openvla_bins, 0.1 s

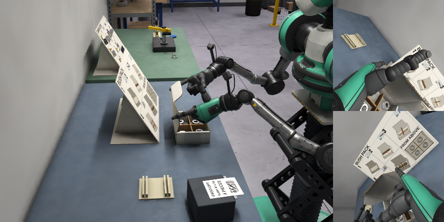R 101 -86 1340, -30 60 -74, -84 20 51, 89, tips 15 -12 123, 27 148 91, 5 36 72, -10 40 66, -22 39 60. L 81 -20 1240, -59 -12 79, 68 -60 42, 50, tips 123 -19 41, 25 -133 108, 6 -36 72, -9 -33 67, -20 -34 62. Base. Camera 717, -1 -89 -47

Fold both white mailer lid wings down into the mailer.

129 128 127 128 128 128 232 128 128 128 127 127 129 128 128 128 128 128 128 128 128 128 130 127 129 128 128 128 133 128 128 128 128 128 128 128 128 128 128 128 128 128 128 128 128 128 128
